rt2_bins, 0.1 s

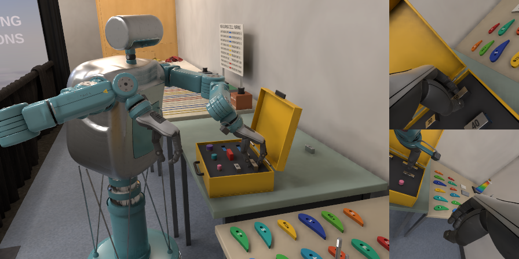R 425 -337 982, 0 0 -100, 100 -1 0, 16, tips 15 31 125, 22 62 126, 4 62 125. L 603 -78 877, 2 -3 -100, -88 -48 -1, 9, tips 16 -35 124, 21 -59 125, 4 -59 125. Base. Camera 838 -1060 1347, -39 86 -33, 92 40 -5

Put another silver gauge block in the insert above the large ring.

0 128 128 128 128 128 128 213 128 128 128 128 128 128 128 128 128 128 128 128 128 128 128 255 128 128 128 128 128 128 128 128 128 128 128 128
